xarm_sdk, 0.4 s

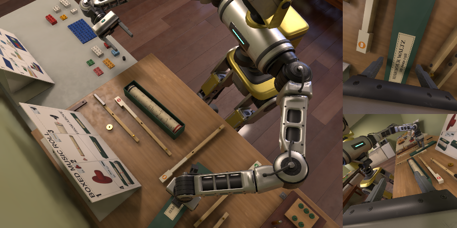R 453 -276 984, -35 91 -20, 92 30 -25, 76. L 491 364 820, 0 0 -100, -44 90 0, 86. Base. Camera 622 478 1805, -22 -40 -89, -90 43 3
right.set_servo_cartesian([453.3, -275.8, 984.5, -128.6, -71.0, 58.0])
right.set_gripper_position(589)
left.set_servo_cartesian([490.9, 364.0, 819.8, 180.0, 0.0, -153.8])
left.set_gripper_position(667)
base.move(0.0, 0.0, 0.0)

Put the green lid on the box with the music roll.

right.set_servo_cartesian([453.1, -275.7, 984.7, -128.4, -70.9, 57.9])
left.set_servo_cartesian([492.3, 364.3, 797.8, 180.0, 0.0, -153.8])
base.move(-0.1, 0.0, 0.0)
